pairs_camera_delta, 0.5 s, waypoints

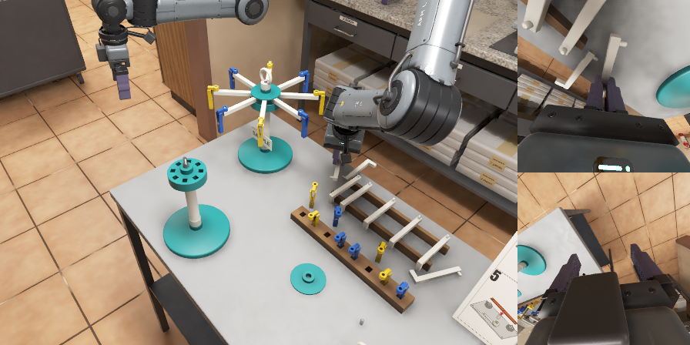R -369 -235 1094, -8 75 65, -39 -63 67, 94. L 226 -37 1136, 6 53 84, -96 -21 20, 11. Base. Camera 1594, 0 -73 -68

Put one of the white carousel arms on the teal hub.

R: position x=+0 y=+0 z=+0 | L: position x=-50 y=+2 z=-105 rotation rx=+7.6 ry=-23.3 rz=+15.1 grip=-11 | base forward=+0 left=+0 turn_left=+0.0
